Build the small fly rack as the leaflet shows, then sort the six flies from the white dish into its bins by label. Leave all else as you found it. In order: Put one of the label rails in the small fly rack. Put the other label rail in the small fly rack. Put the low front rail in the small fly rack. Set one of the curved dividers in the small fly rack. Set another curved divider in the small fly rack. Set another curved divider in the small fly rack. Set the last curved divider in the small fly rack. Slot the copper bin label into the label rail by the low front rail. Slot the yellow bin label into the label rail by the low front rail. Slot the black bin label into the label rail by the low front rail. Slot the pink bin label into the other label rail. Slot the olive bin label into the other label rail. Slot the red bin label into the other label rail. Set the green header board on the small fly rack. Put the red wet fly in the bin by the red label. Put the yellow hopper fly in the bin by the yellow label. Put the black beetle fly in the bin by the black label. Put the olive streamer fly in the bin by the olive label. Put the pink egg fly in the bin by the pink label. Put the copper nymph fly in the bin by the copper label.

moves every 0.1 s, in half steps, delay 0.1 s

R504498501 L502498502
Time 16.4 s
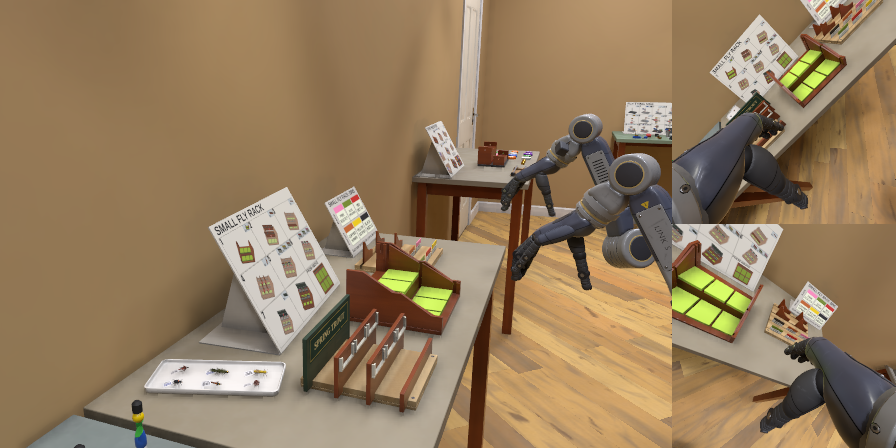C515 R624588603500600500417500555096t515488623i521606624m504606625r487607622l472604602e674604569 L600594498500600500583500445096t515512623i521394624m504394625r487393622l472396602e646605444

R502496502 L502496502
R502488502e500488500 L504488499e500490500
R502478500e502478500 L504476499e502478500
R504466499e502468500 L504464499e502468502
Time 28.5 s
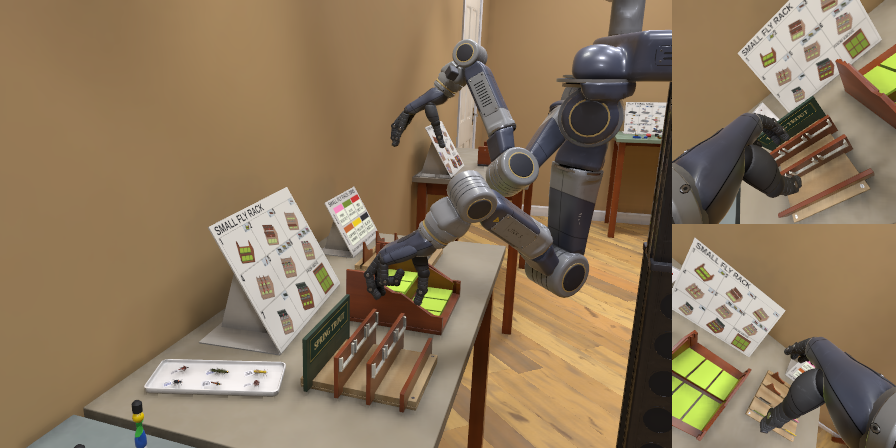C515 R556548611500600500405500532096t515488623i521606624m504606625r487607622l472604602e601558568 L527603500495600503593506463054t515489624i524422625m506418625r490460567l479461560e610596515

R563558560502490499500e514492475 L423542517t500490500i500512500m500512500
R563556560502492499500e503484480 L445548511t500491500i500505500m500512500
R565554559500492500500e493472486 L471540506t500490500i500505500m500505500
R565554559500492500500e480462497 L494530501t500497500m500505500
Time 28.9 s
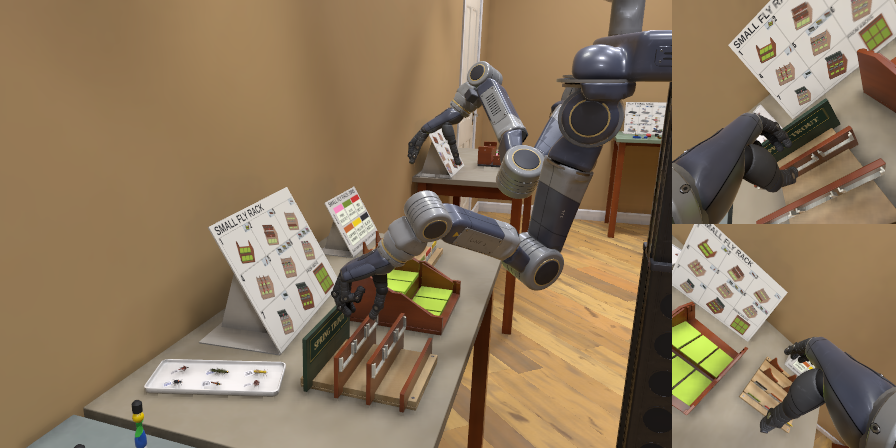C515 R569561624500600500403500525096t515488623i521606624m504606625r487607622l472604602e605556563 L512613503495600503593506463029t515476624i524433625m506433626r490460567l479461560e600594521

R565556559502492499500e470456507 L504516500t500496500
R562558558502490499500e459454521 L504504500499500503500t500497499i500502499m500503499r500500499
R559560557502490499500e456468546 Lt501490498i499505499m500505498r500500497l500500498
R556562556502492499500e464502566 Lt500499500i500499500m501500500r500500499l500500499
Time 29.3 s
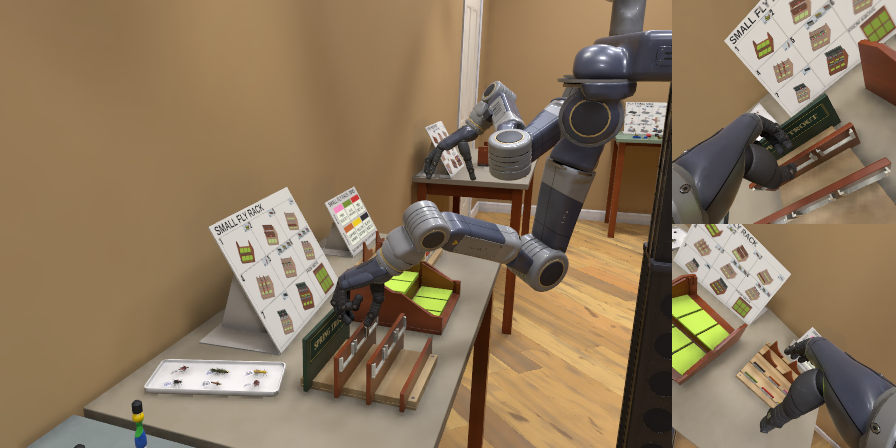C515 R584575638500600500402500517096t515488623i521606624m504606625r487607622l472604602e596546568 L511616502494600503592507463017t515469624i524438625m506437625r490460566l479461559e602594520

R554562551500492500500e474526570 Ll500500501
R547560543500494500500e486532564 Lr500500501l500500501
R531546529500496500500e496526540 Li500499500m500499500
R516528514e500516518
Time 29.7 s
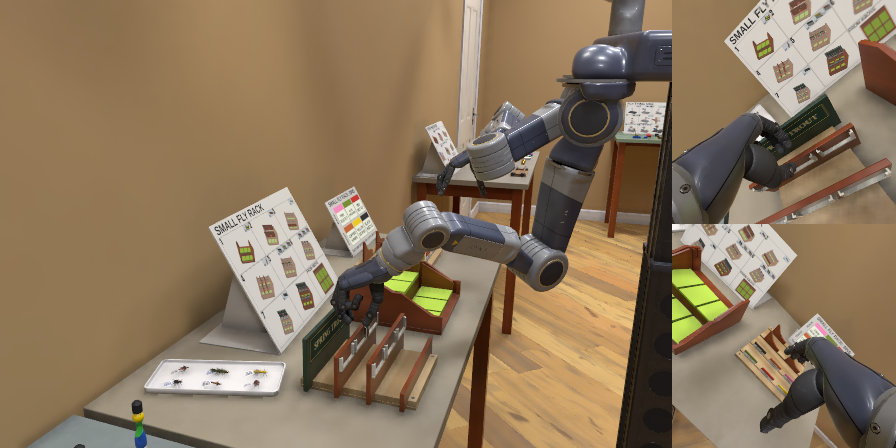C515 R593588648500600500401500513096t515488623i521606624m504606625r487607622l472604602e592551581 L511616503494600503592507463020t515470624i524435625m507436625r490460566l479461559e602594520

R509512504
R503504501
hold
hold
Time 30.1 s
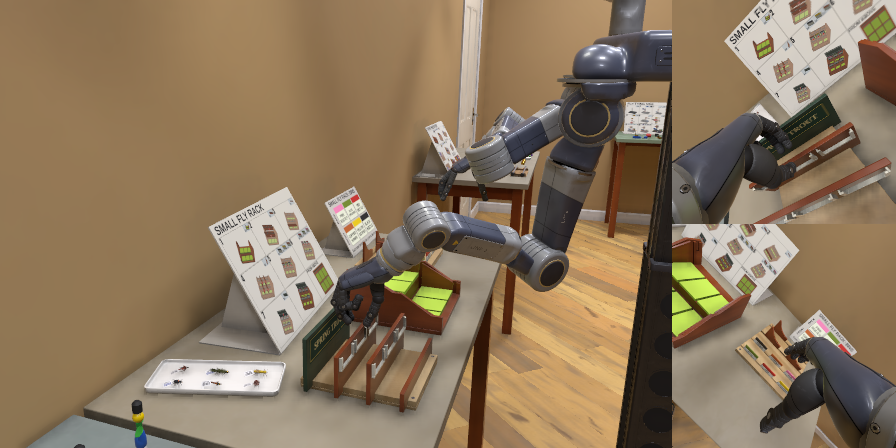C515 R594590648500600500401500513096t515488623i521606624m504606625r487607622l472604602e592552582 L511616503494600503592507463020t515470624i524436625m507436625r490460566l479461559e602594520

hold
hold
R504498500
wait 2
R503498501
